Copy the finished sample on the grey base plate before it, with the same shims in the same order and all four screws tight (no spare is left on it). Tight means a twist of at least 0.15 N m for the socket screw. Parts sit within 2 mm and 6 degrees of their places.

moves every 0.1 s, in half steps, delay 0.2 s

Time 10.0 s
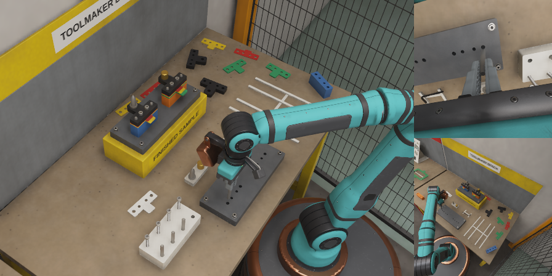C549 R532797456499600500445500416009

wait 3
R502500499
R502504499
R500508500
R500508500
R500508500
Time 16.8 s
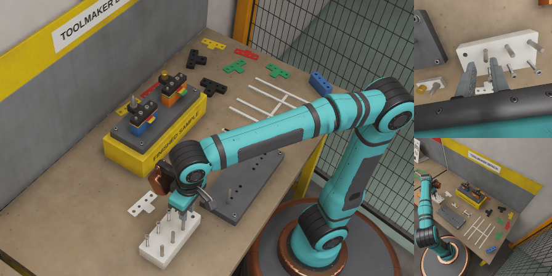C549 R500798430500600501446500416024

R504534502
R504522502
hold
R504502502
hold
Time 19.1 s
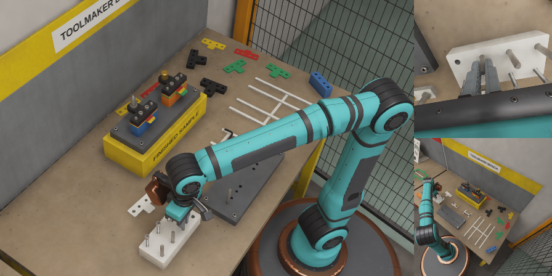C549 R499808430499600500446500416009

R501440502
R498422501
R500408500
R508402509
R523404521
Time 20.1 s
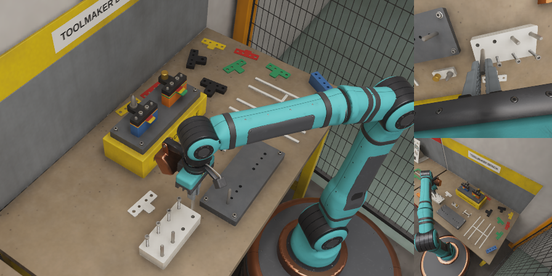C549 R507781438499600500446499416009

R587496580
R586498582
R586500585
R590506585
R587514580
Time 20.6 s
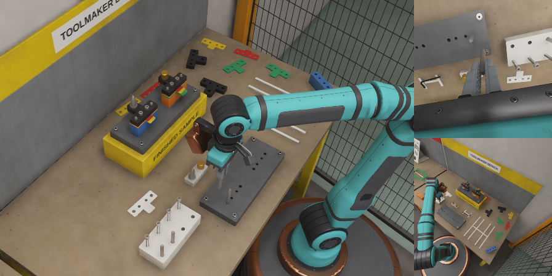C549 R526781456499600499446499416009

R572534563
R549552547
R527564528
R514564515
R506556506
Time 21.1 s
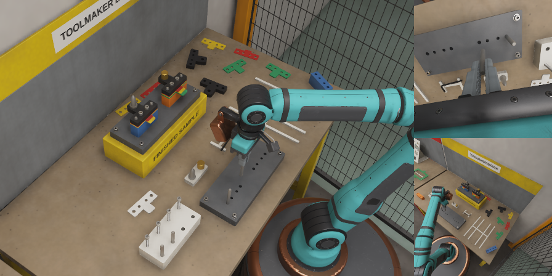C549 R542788471499600500446499416009

R502546503
R501532502
R503520501
hold
R502502499
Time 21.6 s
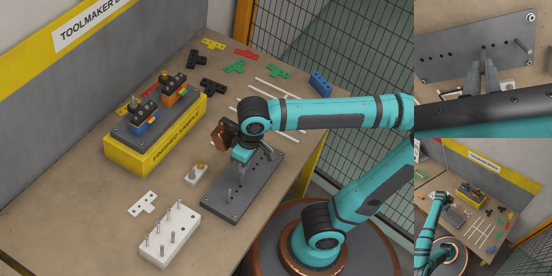C549 R543799472500600500446500416009

hold
hold
R502498499
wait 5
R500500496
R498502494
R500502496
hold
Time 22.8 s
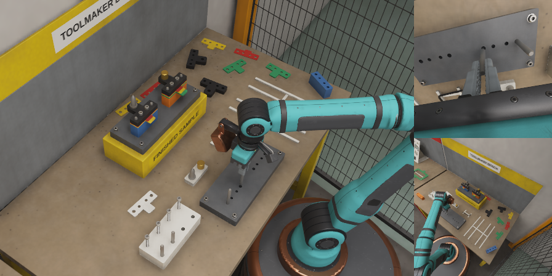C549 R543800472499600500446500416009

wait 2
R502500499
R502502499
R502506499
R502508499
R503508498
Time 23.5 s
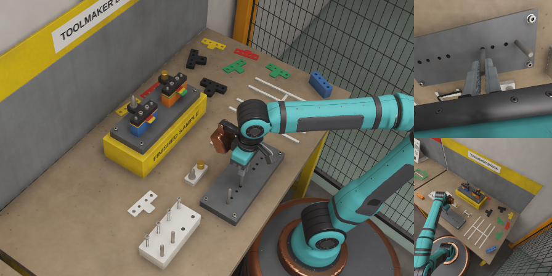C549 R542801471499600500446500416009

R503510498
R503510498
R502508499
R501508497
R501508497
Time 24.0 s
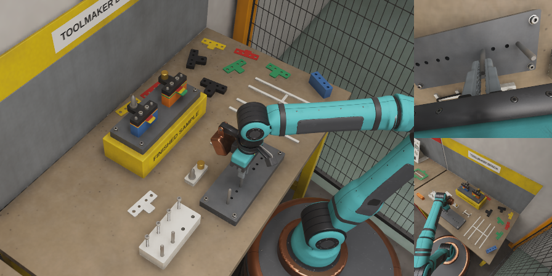C549 R543803471499600500446500416009

R501508497
R501506497
R501508497
R500508500
R500510500
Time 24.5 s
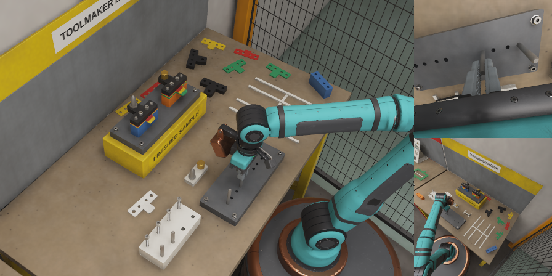C549 R543805471499600501446500416009

R501508497
R501508497
R501508497
R499510498
R502498499500500500500
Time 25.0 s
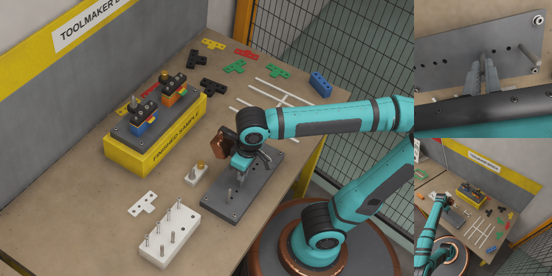C549 R543807471499600501446500416009

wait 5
R501498497498500501515
hold
hold
hold
hold
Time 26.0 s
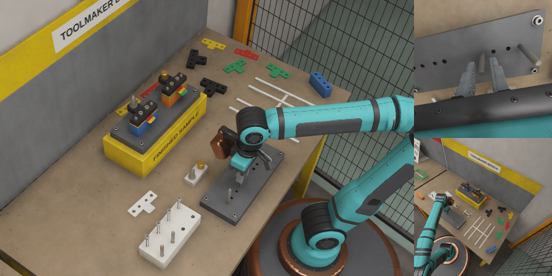C549 R543807471499600500446500416024

hold
hold
R502488499
R502474499
R500454500
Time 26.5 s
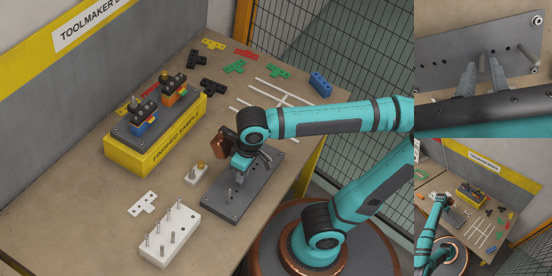C549 R543807471499600500446499416024

R496440498
R480436480
R460444457
R437464436
R423484421
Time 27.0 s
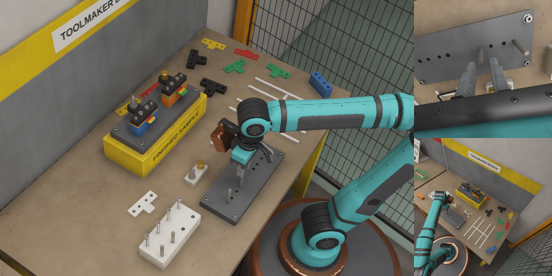C549 R542797470499600500446499416024

R415496412
R412500407
R411500405
R410498408
R412500411
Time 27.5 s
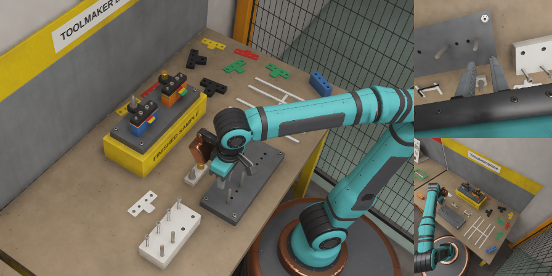C549 R525793454499600501446500416024

R413504413
R412504414
R414504417
R422512426
R438524437
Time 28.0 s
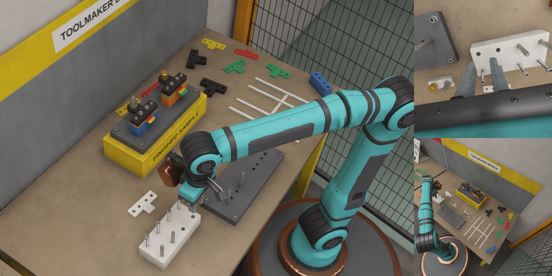C549 R505794434499600501446500416024

R461544458
R482558476
R496558491
R502548496
R502534499
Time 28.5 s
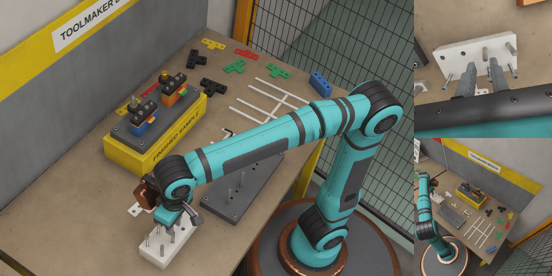C549 R492801421499600500446500416024

R502522499
hold
R503502501
hold
hold
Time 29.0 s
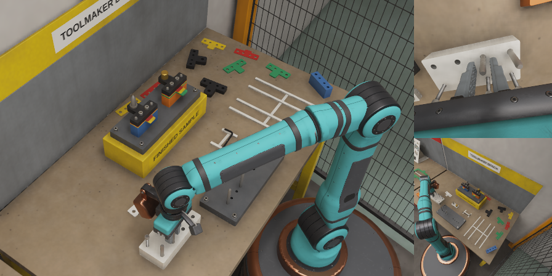C549 R492809420499600500446500416024

hold
hold
hold
R504496502
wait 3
R502496499
R503492498
hold
hold
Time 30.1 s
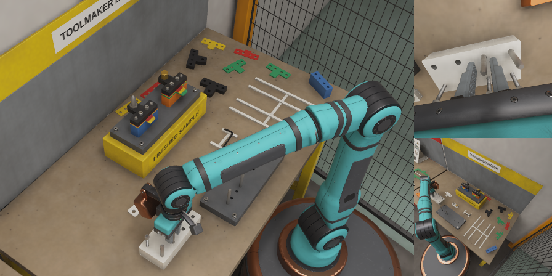C549 R492809421499600500446500416024

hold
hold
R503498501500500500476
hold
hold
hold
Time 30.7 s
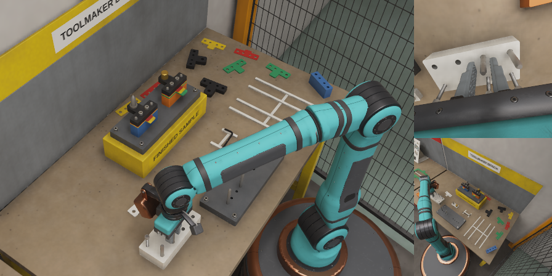C549 R492808420499600500446500416017

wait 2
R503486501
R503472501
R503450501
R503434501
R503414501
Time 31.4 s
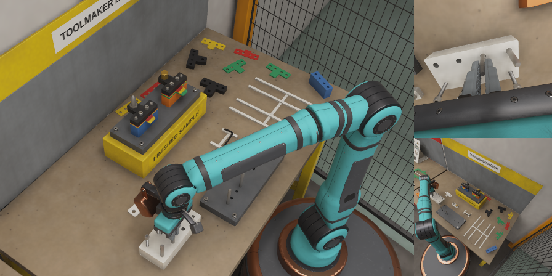C549 R492806420499600500446500416009

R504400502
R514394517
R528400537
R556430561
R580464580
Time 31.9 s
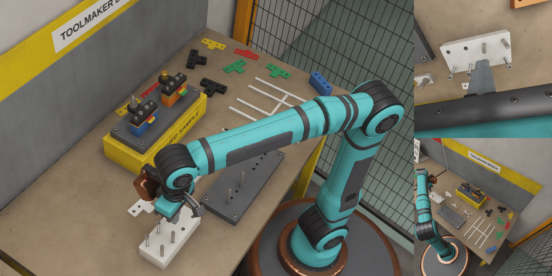C549 R493786422499600500446500416000

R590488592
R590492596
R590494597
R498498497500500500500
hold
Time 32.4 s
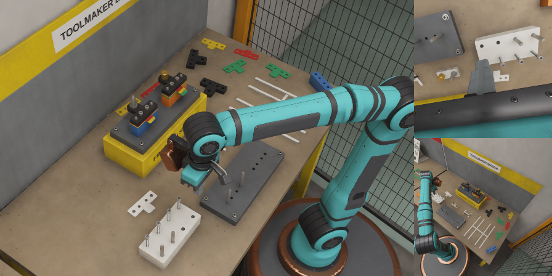C549 R510779440499600500446499416000

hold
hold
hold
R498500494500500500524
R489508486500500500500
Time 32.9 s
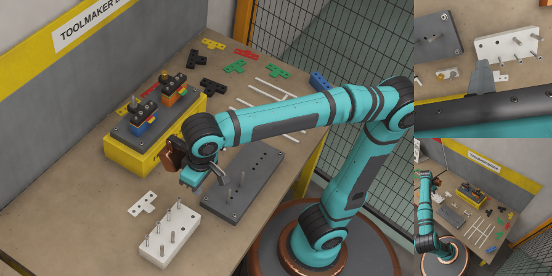C549 R508780437499600500446499416000

R478516476
R469522467
R461530454
R454536444
R452542440
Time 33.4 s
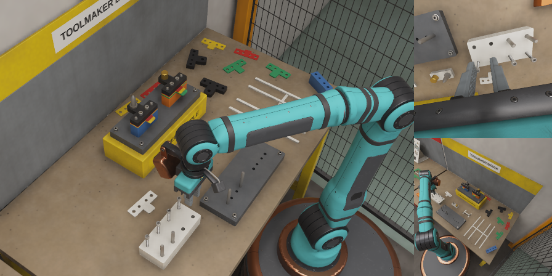C549 R503783433499600500446499416024

R457548444
R470560457
R483570470
R493572485
R497566495
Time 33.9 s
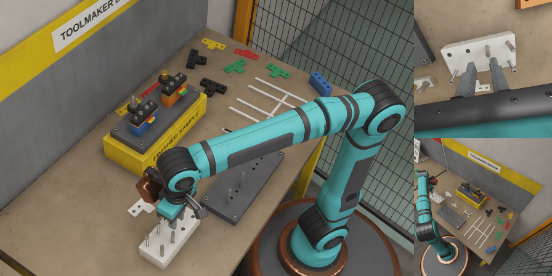C549 R494794421500600500446500416024

R501554502
R503542501
R504528502
R503516501
R501508502
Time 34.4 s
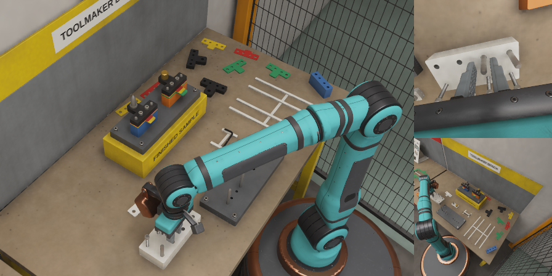C549 R493807420499600500446499416024

hold
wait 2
R500496500
R497496502
hold
hold
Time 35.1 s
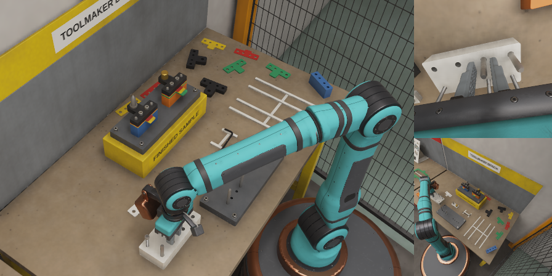C549 R493809420499600500446499416024

R503496501
hold
hold
R503498501500502500476
hold
hold
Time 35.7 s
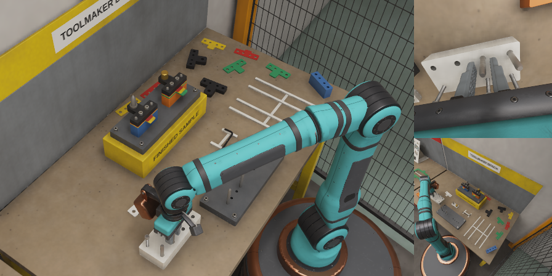C549 R492809420499600500446499416024

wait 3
R501494502
R501490502
R503488501
R504486502
R504486502
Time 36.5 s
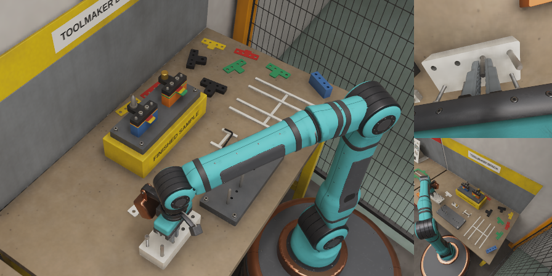C549 R492809420500600500445500416009

R504484502
R503484501
R503484501
R503484501
R503486501
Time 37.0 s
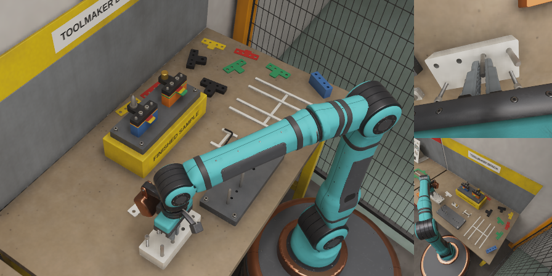C549 R492806420499600500445499416009

R503486501
R503486501
R503486501
R501488502
R501488502
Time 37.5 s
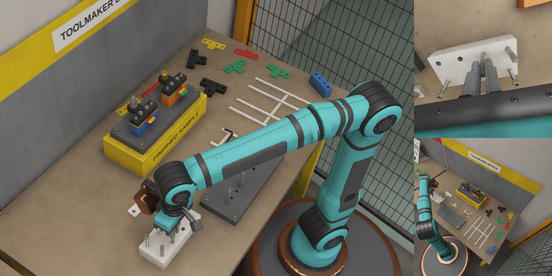C549 R492804420499600500445499416009

R501486502
R503486501
R504486499
R504486499
R503486501
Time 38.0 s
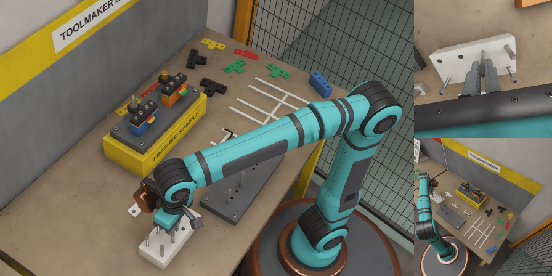C549 R492801420499600500445499416009

R503488501
hold
R503494501
hold
hold
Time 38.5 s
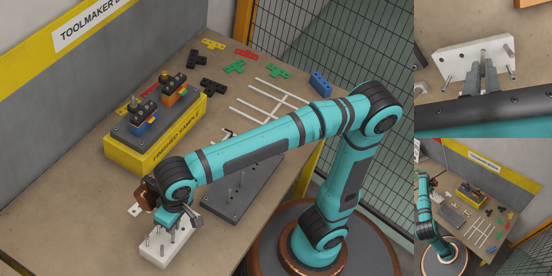C549 R492799420499600500445499416009

hold
R502486503
R503472505
R502452503
R504436502
R510420508
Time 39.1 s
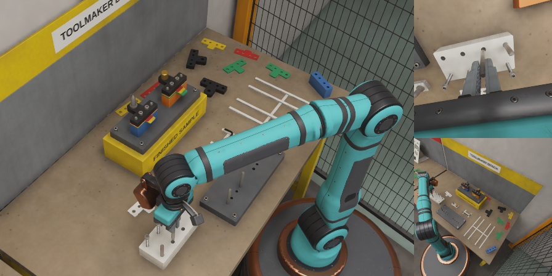C549 R492796420499600500445500416009

R522412519
R545432547
R568460570
R579484584
R583492587
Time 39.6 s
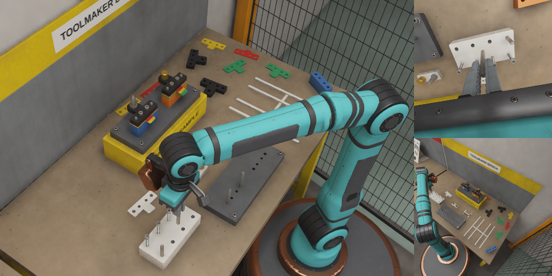C549 R497781425499600500445499416009

R584496588
R585498590
R584498588
R581498588
R581498590
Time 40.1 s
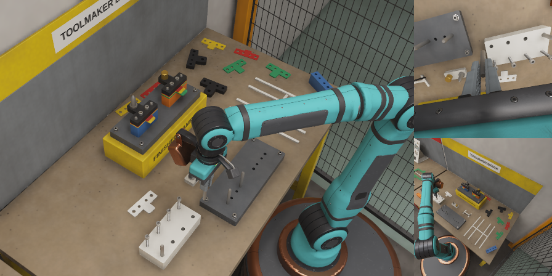C549 R515780445499600499445499416009

R582498592
R583500594
R582502592
R582502592
R582498592
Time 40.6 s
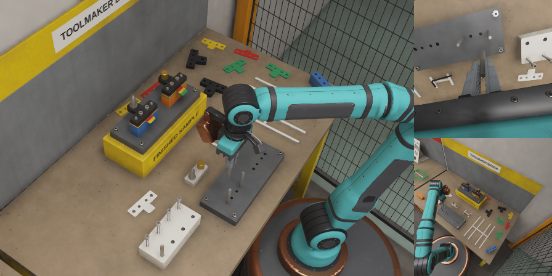C549 R533780465499600499445499416009

R584502591
R581512588
R565536567
R544560545
R523572523
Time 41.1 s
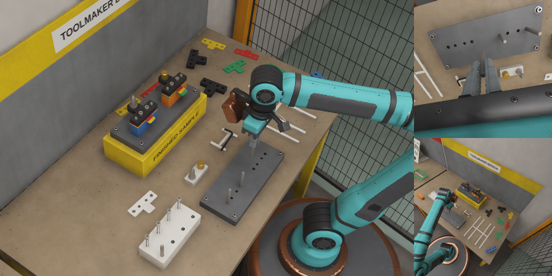C549 R551782485499600499445498416009

R509572513
R503560505
R501548502
R500534500
R499520498
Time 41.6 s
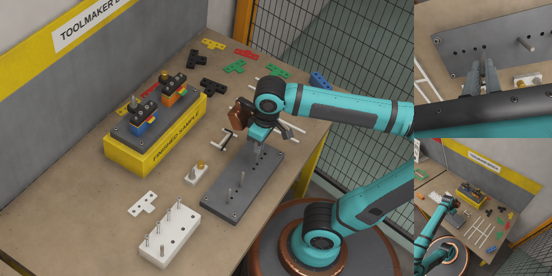C549 R555797490499600500445499416009

R499510498
hold
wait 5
R499500498
hold
hold
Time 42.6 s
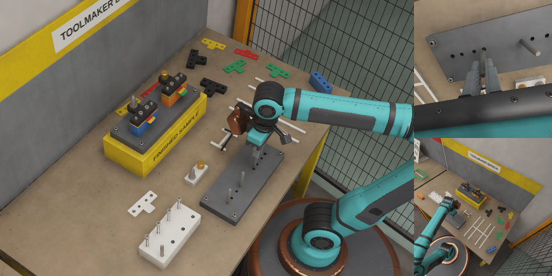C549 R555801489499600500445499416009

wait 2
R501502497
R502504496
R502508496
R502508499
R502508499
